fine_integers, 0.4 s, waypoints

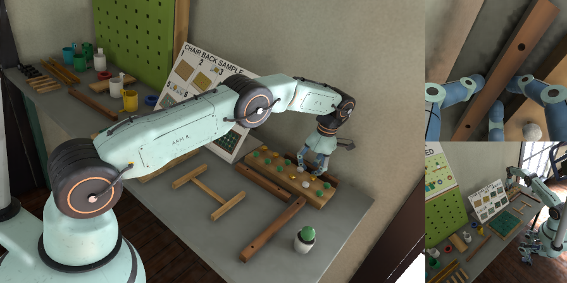R 577 -347 24, 0 0 -100, -98 21 0, 28, tips 0 -24 147, 17 11 147, -19 11 147. Base. Camera -320 -393 678, 73 35 -59, 50 -86 12
57653,-34715,2402,19801,-24383,76,2778,0,-2361,14718,1676,1056,14690,-1924,1119,14690,0,0,0

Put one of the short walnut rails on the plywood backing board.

57672,-34713,2382,19802,-24383,78,575,0,-1492,14419,880,504,14314,-963,609,14286,-8,2,0
